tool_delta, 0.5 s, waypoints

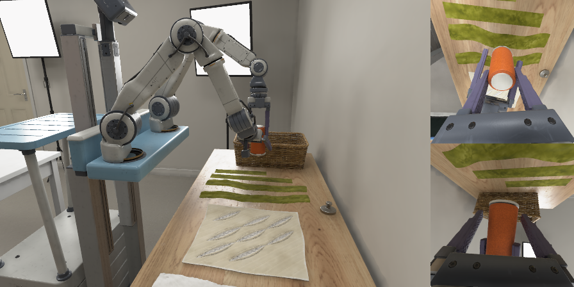R 166 316 1027, 37 58 72, -90 3 43, 80. L 163 261 1021, 0 99 -15, 100 0 -1, 50. Camera 1374, 0 28 96, 100 1 0

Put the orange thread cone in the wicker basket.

R521481419534532471500 L611528466489500431490
